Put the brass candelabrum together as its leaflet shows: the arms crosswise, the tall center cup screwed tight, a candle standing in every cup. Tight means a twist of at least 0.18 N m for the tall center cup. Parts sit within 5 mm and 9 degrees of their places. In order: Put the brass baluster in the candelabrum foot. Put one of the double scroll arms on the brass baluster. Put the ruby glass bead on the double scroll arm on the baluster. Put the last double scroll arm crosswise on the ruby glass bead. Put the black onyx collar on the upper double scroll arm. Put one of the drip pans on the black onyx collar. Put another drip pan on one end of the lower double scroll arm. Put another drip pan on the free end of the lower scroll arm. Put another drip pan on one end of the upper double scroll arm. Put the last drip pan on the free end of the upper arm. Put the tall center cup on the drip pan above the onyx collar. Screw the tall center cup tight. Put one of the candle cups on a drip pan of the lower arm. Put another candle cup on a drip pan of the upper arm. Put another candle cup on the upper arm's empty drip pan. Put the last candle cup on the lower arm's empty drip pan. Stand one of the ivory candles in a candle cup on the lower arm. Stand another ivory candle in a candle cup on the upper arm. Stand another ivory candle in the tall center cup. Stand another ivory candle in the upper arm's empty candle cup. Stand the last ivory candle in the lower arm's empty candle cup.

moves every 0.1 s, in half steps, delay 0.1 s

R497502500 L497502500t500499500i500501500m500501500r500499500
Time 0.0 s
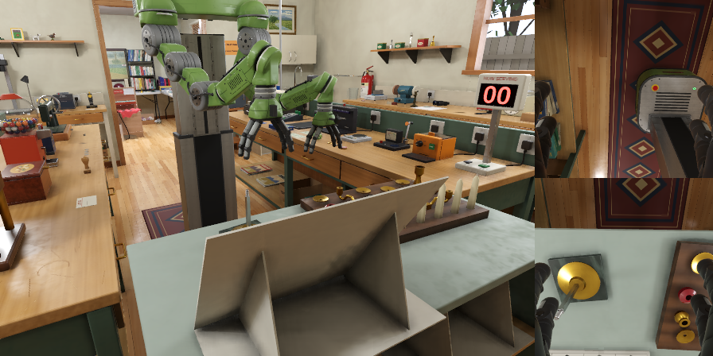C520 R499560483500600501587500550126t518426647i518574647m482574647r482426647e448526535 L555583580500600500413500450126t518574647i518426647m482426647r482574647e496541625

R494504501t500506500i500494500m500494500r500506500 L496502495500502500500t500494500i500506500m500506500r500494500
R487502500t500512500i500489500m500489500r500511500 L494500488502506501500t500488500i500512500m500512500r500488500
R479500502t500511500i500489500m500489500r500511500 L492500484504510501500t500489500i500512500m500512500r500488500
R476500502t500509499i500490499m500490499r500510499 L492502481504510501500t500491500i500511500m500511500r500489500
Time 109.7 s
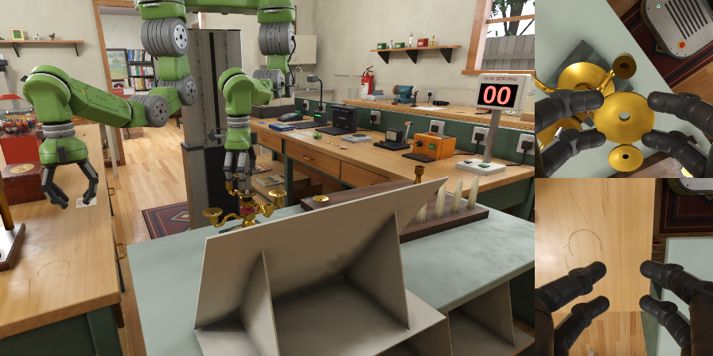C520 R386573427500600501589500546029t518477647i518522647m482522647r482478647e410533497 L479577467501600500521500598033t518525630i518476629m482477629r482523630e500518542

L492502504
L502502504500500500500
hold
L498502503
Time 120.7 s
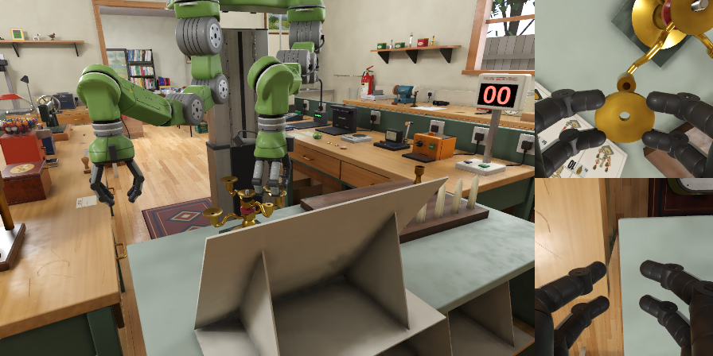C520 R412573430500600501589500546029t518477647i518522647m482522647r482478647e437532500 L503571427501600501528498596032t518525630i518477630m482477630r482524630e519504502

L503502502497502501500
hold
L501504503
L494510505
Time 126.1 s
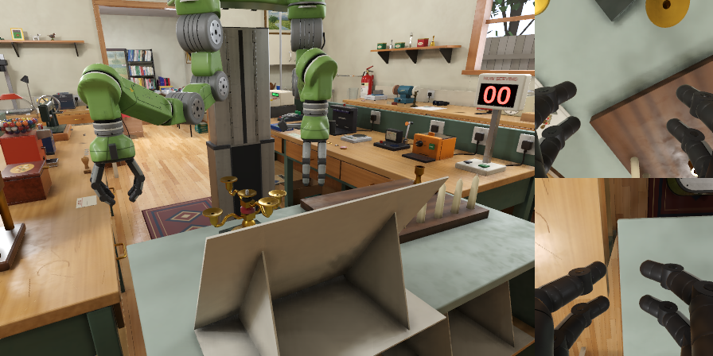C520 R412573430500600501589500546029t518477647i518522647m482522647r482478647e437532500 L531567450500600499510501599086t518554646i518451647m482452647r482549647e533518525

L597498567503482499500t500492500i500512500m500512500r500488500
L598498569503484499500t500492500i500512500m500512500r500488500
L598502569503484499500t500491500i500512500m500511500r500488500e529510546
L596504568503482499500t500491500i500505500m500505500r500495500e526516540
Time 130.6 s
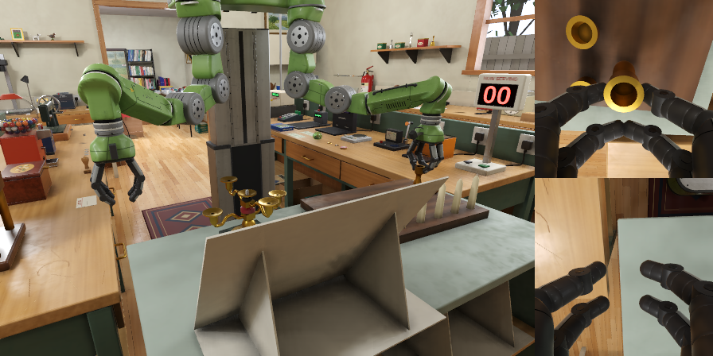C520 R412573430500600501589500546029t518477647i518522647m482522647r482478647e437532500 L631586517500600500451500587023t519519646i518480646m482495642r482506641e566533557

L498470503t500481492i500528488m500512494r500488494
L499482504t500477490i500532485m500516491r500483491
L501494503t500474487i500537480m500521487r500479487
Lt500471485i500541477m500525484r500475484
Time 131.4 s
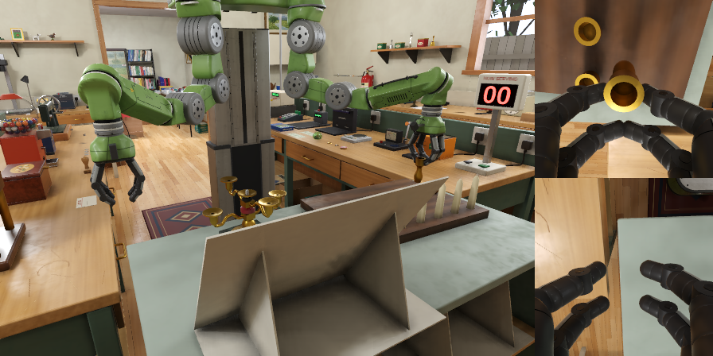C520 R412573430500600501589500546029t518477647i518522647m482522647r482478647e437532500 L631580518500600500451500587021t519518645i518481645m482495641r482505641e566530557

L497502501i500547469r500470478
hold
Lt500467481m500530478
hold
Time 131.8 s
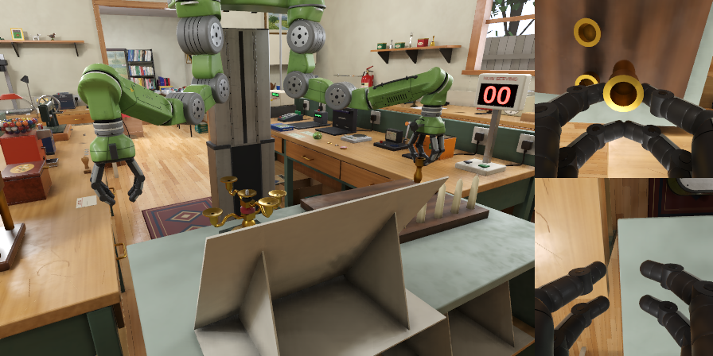C520 R412573430500600501589500546029t518477647i518522647m482522647r482478647e437532500 L631580518500600500451500587021t519518645i518481645m482496641r482505641e566531557

hold
L478496490500498500500
L452490475500494500500
L426484459500490500500e461494497
L408478450500488500500e458492498
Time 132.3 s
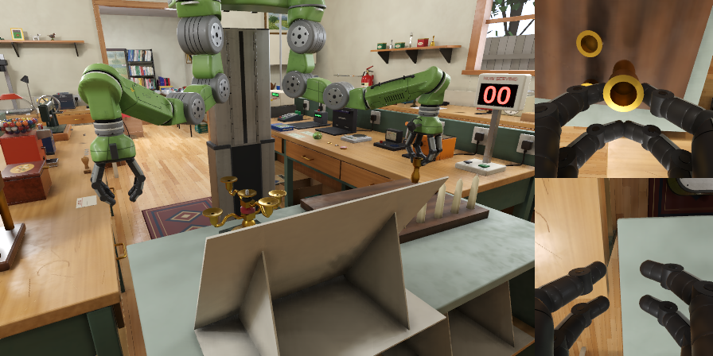C520 R413573430500600501589500546029t518477647i518522647m482522647r482478647e437532500 L626579515500600500449500586021t519518645i518481645m482495641r482505641e563530557

L400478444499486502500
L399482446499486502500
L402484448501486503500e466490496
L403482446501486503500e472496491
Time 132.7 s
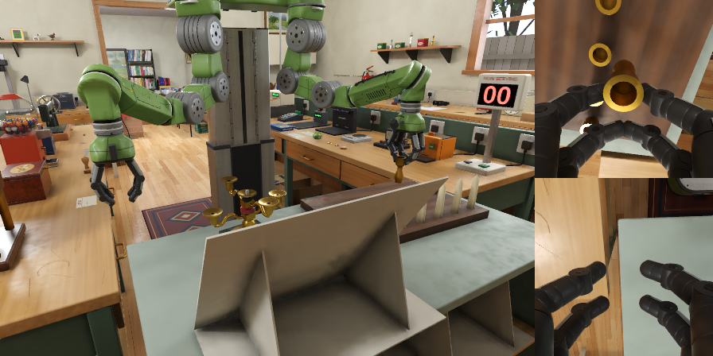C520 R412573430500600501589500546029t518477647i518522647m482522647r482478647e437532500 L606575503501600500441501581021t519518645i518481645m482495641r482505641e553529558

L404480449499486502500e475496490
L403480451499488502500e476494489
Re499494497 L401482454499488502500e477494487
L398480455499486502500e479488485
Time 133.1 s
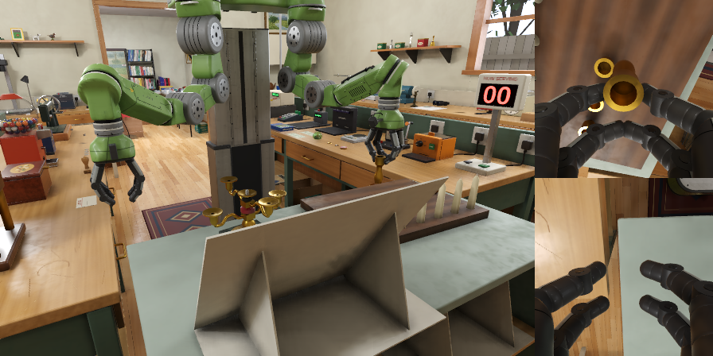C520 R412573430500600501589500546029t518477647i518522647m482522647r482478647e437532500 L586570492501600500434501575021t519518645i518481645m482495641r482505641e547529556

L398480457501486503500e480484484
L398480457499486504500e481484478
L398482457498486503500t499467481i501546469e481486475
L398484457499486502500i501546469e479486471
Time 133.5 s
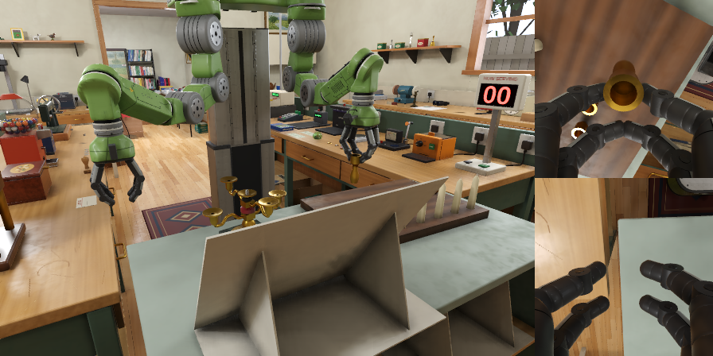C520 R412573430500600501589500546029t518477647i518522647m482522647r482478647e437532500 L564566483501600500427500568021t519518645i518481645m482495641r482505641e542527553

L397484459499488502500i501546469
L396482461499488502500i501546470
L397482463499486502500
L397482466499486502500
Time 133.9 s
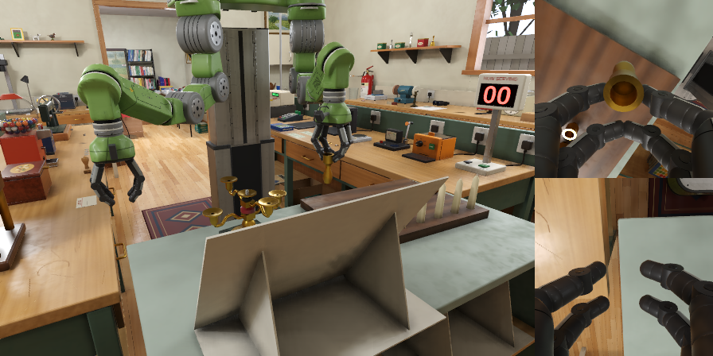C520 R412573430500600501589500546029t518477647i518522647m482522647r482478647e437532500 L542562473501600500420501560020t518518645i518481645m482495641r482505641e537523547

L396482468499486502500e468472461
L393480468499486502500e464476461
L395482469498488503500
L396482468498488503500
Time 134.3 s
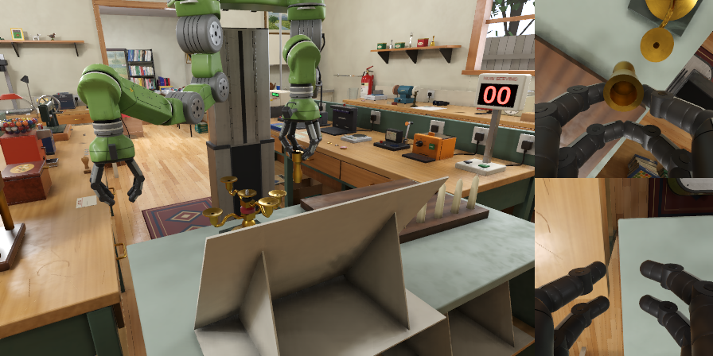C520 R412573430500600501589500546029t518477647i518522647m482522647r482478647e437532500 L519558466501600501414501552020t518517645i518481645m482495641r482505641e530518539

L398482472499486502500
L403482475497488501500
L422486483497490501500
L445488489499494502500
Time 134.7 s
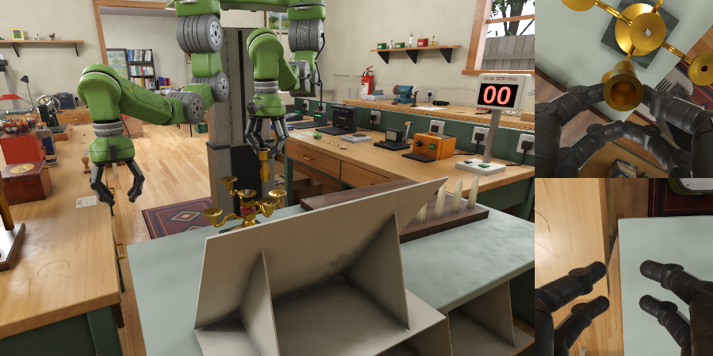C520 R412573430500600501589500546029t518477647i518522647m482522647r482478647e437532500 L497554459501600501410501543020t518517645i518481645m482495641r482505641e520511530

L472494495
hold
L502500504
L502500504497498501500
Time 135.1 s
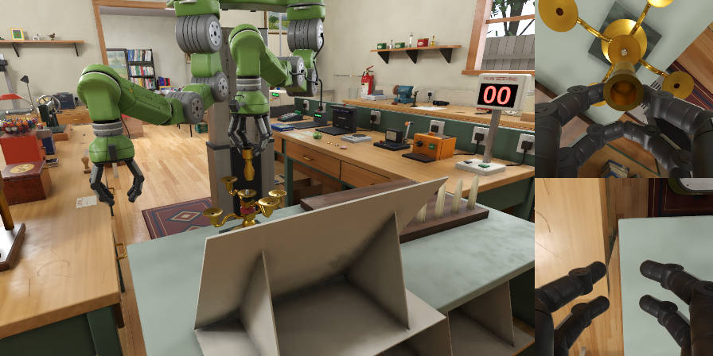C520 R412573430500600501589500546029t518477647i518522647m482522647r482478647e437532500 L489553457501600501409500541020t518517645i518481645m482495641r482505641e517508527

hold
L501500503
hold
hold
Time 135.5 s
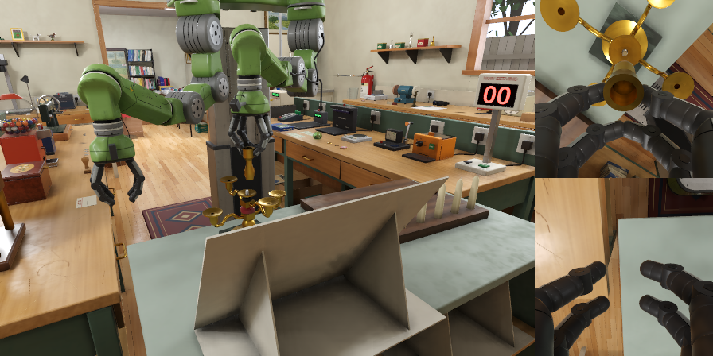C520 R412573430500600501589500546029t518477647i518522647m482522647r482478647e437532500 L490553457501600500408501540020t518517645i518481645m482495641r482505641e517509528

hold
L505500503
Lt501468482r500471479
hold
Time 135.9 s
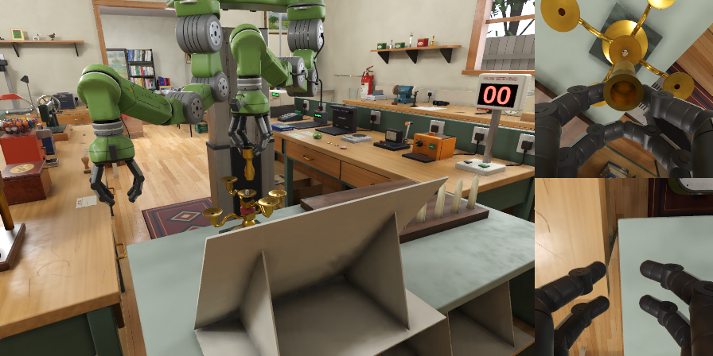C520 R412573430500600501589500546029t518477647i518522647m482522647r482478647e437532500 L490553457501600500408501540020t518517645i518481645m482495641r482505641e517509528

hold
L496508495
L492514487
L490514486
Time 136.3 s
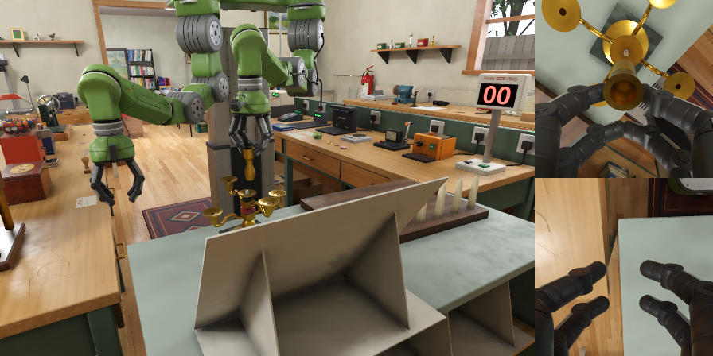C520 R412573430500600501589500546029t518477647i518522647m482522647r482478647e437532500 L490553457501600500408500540020t519517645i518481645m482496641r482505641e517509527

L492514490
L496516495
L497520501
L499524504
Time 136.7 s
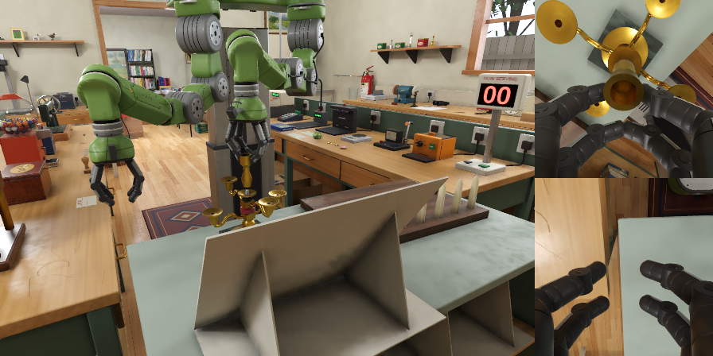C520 R412573430500600501589500546029t518477647i518522647m482522647r482478647e437532500 L488557453501600500408501540020t519517645i518481645m482496641r482505641e515510525

L501526506
L501516503
hold
L499502502
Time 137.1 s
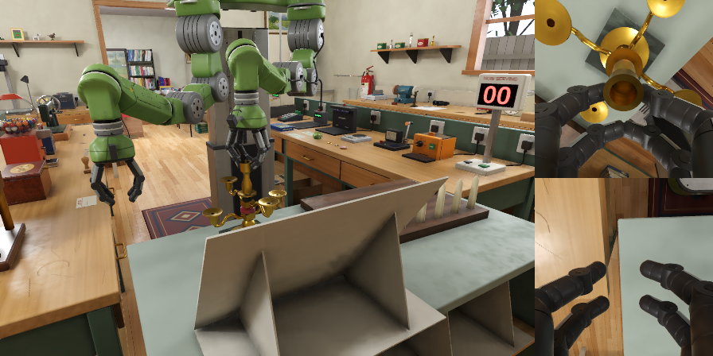C520 R412573430500600501589500546029t518477647i518522647m482522647r482478647e437532500 L488561454501600500408501540020t519517645i518481645m482496641r482505641e515512525

hold
L499502502499504502500
L503502499499524502500
L508502496500548500500
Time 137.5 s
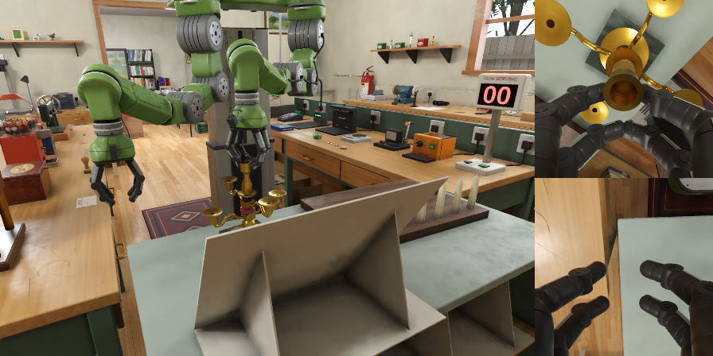C520 R412573430500600501589500546029t518477647i518522647m482522647r482478647e437532500 L488561454500600499410500543020t519517645i518481645m482496641r482505641e516513525

Re499494497 L510502492500578500500e502514487
L513502487500600500500
L511500483500610500500
L505502482500612500500i501545470m500529479
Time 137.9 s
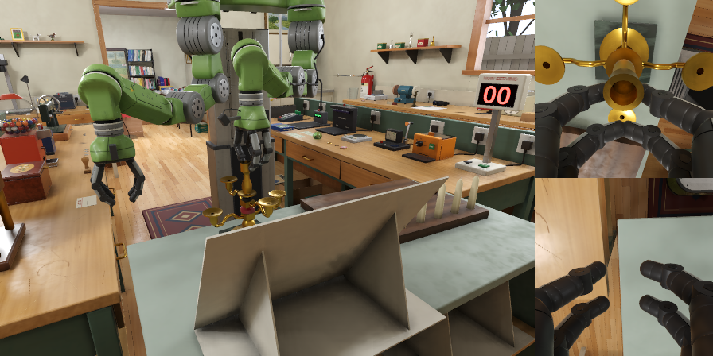C520 R412573430500600501589500546029t518477647i518522647m482522647r482478647e437532500 L491561452500600499449500586020t519517645i518481645m482496641r482505641e516516524

L501502481500614500500
L495502482499614502500
L490502483499614502500
L486502485500614500500
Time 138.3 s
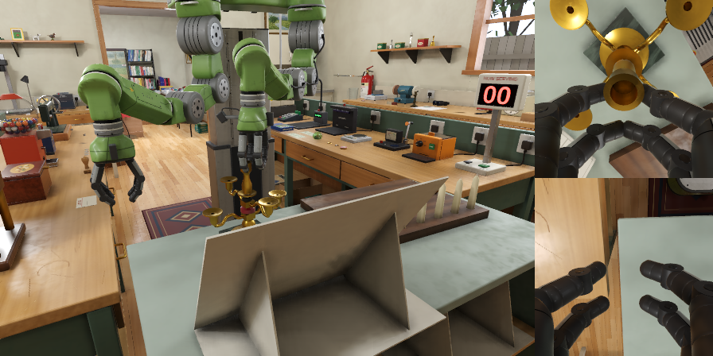C520 R412573430500600501589500546029t518477647i518522647m482522647r482478647e437531500 L492561447499600500529501596020t518517645i518481645m482495641r482505641e516518519

L482502488498612499500
L480502491498612499500
L479502495499614502500
L477504499500614500500
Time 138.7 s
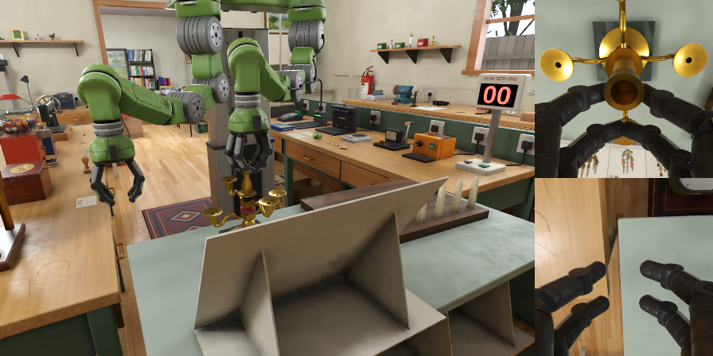C520 R412573430500600501589500546029t518477647i518522647m482522647r482478647e437531500 L489561444500600500590500544020t518517645i518482645m482495641r482505641e514519515

L476504503500614500500
L477502509500614500500
L478504514500612500500
L480504518500612500500
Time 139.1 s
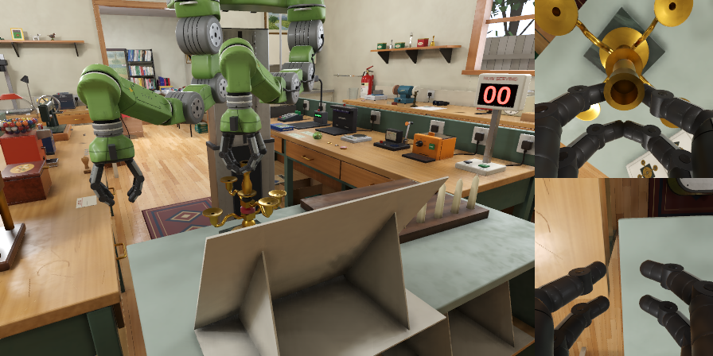C520 R412573430500600501589500546029t518477647i518522647m482522647r482478647e437531501 L484561443500600500593500464019t518517645i518482645m482495641r482505641e511520513

L485502521500612500500
L489502524500612500500
L495502525500614500500
L498502528500614500500
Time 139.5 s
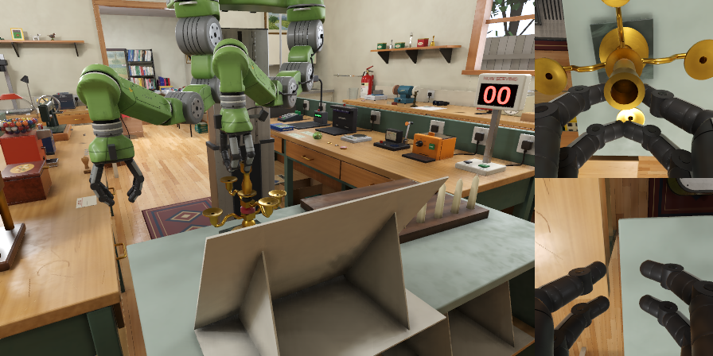C520 R412573430500600501589500546029t518477647i518522647m482522647r482478647e437531501 L481561446500600500537500407019t519517645i518482645m482495641r482505641e509523514

L504502527500612500500i501544471
L509502526500612500500
L513502523501612498500
L515502520501608498500
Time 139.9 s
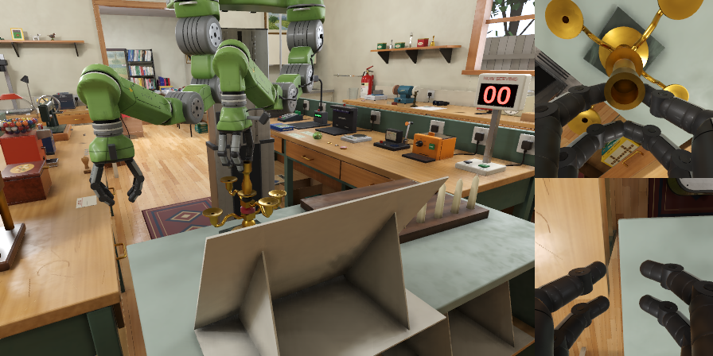C520 R412573430500600501589500546029t518477647i518522647m482522647r482478647e437531501 L481561451500600500457499410019t519517645i518482645m482495641r482505641e510527517

L515500513500590500500i501544471
L513500509500564500500i501544471
L508500503500534500500i501544471
Li501544472
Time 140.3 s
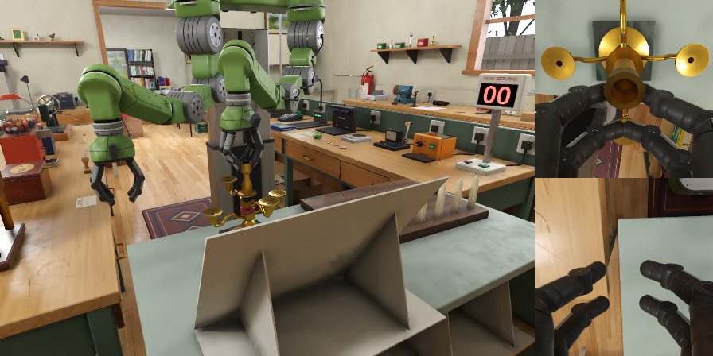C520 R412573430500600501589500546029t518477647i518522647m482522647r482478647e437531500 L483561454500600500414500448019t519517645i518482645m482495641r482505641e511528520

L503500499499502497500i501544472
Lt500469483i501544472r500471480
Li501544472m500528480
L503502499t500476488i501535481m500522486r500478486
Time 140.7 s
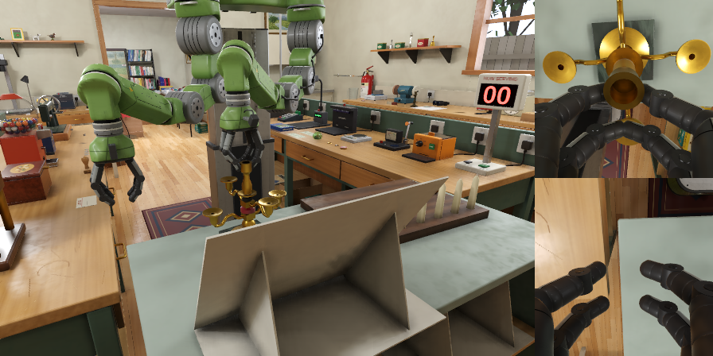C520 R412573430500600501589500546029t518477647i518522647m482522647r482478647e437531500 L483561453501600500413501451019t518517645i518482645m482495641r482505641e511528520

Lt500492497i501513496m500508496r500492496
Lt500501500i500500501m500500501r500500501
Lt500501500i500499500m500499500r500501500
Lt500501500i500499500m500499500r500501500
Lt500502500i500499499m500499499r500501499
Lt500506500i500496500m500492501r500508501
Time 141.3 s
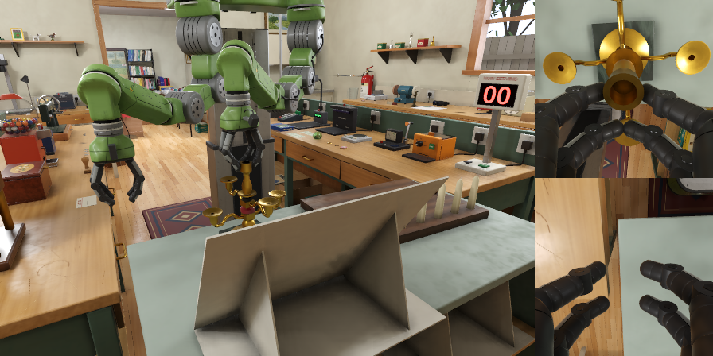C520 R412573430500600501589500546029t518477647i518522647m482522647r482478647e437531500 L483561453501600500413501451025t518520646i518479646m482493642r482507642e511528520

Lt500508500i500493500m500486503r500514503
Lt500506501i500493501m500485504r500515504
Lt500501500i500497500m500488503r500512503
L501502503500496500500t500499501i500501500m500493502r500507502
